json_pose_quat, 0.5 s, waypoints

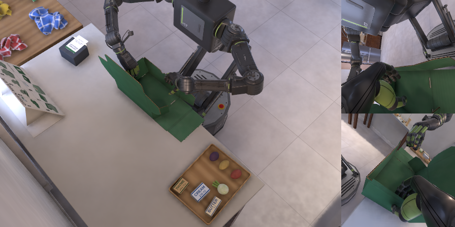R 428 -115 845, 0 2 -100, -2 100 2, 24, tips 15 29 123, 21 67 124, 4 68 124, -13 66 121, -28 68 109. L 385 140 912, 33 -33 -88, 75 66 4, 46, tips 15 -16 124, 21 -77 125, 4 -78 125, -12 -78 121, -28 -80 109. Base. Camera 1149 892 2506, -36 -35 -87, -72 70 1
{"right": {"position": [0.428, -0.115, 0.845], "rotation": [0.002, -0.008, 1.000, 0.012], "gripper": 0.024, "thumb": [0.015, 0.029, 0.123], "index": [0.021, 0.067, 0.124], "middle": [0.004, 0.068, 0.124], "ring": [-0.013, 0.066, 0.121], "little": [-0.028, 0.068, 0.109]}, "left": {"position": [0.385, 0.140, 0.912], "rotation": [0.226, 0.403, 0.883, -0.083], "gripper": 0.046, "thumb": [0.015, -0.016, 0.124], "index": [0.021, -0.077, 0.125], "middle": [0.004, -0.078, 0.125], "ring": [-0.012, -0.078, 0.121], "little": [-0.028, -0.080, 0.109]}, "base": [0.000, 0.000, 0.000]}

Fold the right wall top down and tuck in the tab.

{"right": {"position": [0.427, -0.113, 0.836], "rotation": [-0.001, -0.008, 1.000, 0.011], "gripper": 0.008, "thumb": [0.018, 0.057, 0.113], "index": [0.021, 0.053, 0.120], "middle": [0.004, 0.063, 0.122], "ring": [-0.012, 0.063, 0.120], "little": [-0.028, 0.069, 0.109]}, "left": {"position": [0.360, 0.120, 0.908], "rotation": [0.228, 0.529, 0.809, -0.112], "ring": [-0.013, -0.077, 0.121]}}
